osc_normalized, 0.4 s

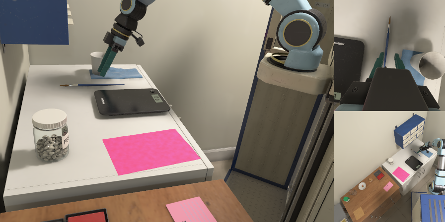R 298 -726 52, 32 -28 -91, -67 -74 0, 30. Camera 1102 -112 428, -82 -35 -46, -44 89 10

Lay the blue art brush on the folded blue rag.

[0.150, -0.047, -0.166, 0.003, -0.001, -0.031, 0.24]
